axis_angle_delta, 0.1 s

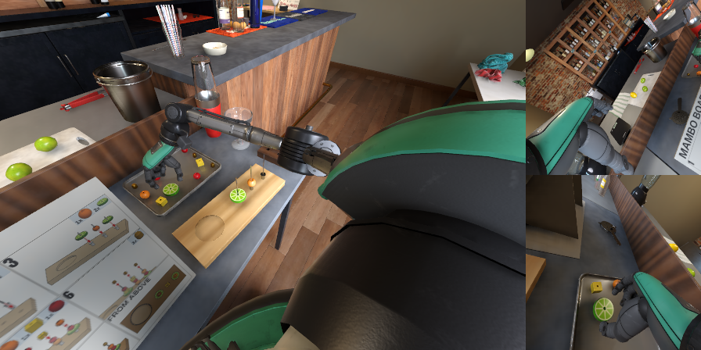R 551 -106 49, -8 1 -100, 26 96 -1, 35, tips 15 12 124, 16 81 126, 6 43 74, -10 40 66, -21 39 60. L 320 422 454, 35 10 -93, -91 28 -31, 96, tips 15 12 123, 21 -106 124, 4 -106 125, -13 -107 122, -28 -104 102. Base. Head -43 46. Camera 79 -55 507, 48 -47 -74, -68 -73 3

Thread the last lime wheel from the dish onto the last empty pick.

right position: 0.0 0.0 -1.7; rotation: 0.58 -0.81 -0.01 0.3; gripper: 3.6; thumb: 0.0 -0.1 0.0; index: 0.0 0.1 0.0; middle: 0.0 0.0 0.0; ring: 0.0 0.0 0.0; little: 0.0 0.0 0.0
left position: 0.0 0.0 0.0
base: 0.0 0.0 0.0
